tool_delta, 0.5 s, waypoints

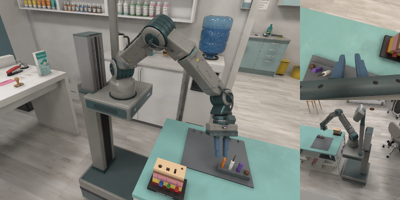R 308 502 461, 2 85 -53, -100 0 -3, 21. Base. Camera 666, 2 50 86, 100 -5 0

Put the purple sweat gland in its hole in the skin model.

R485448500536503443500 B500500500
